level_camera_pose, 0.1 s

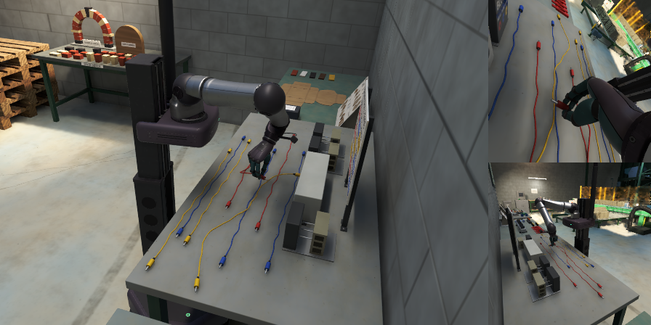R 104 780 1233, 0 100 0, -71 0 -70, 8, tips 15 33 125, 23 57 126, 6 55 125, -10 42 56, -22 42 51. Base. Camera 855, 3 51 86, 100 -5 0
R526695558500600500429500430008t500500500i500500500m500500500r500500500l500500500 B500500500

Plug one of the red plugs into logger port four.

R532696565500600500458500409000t502520493i498490496m499492496
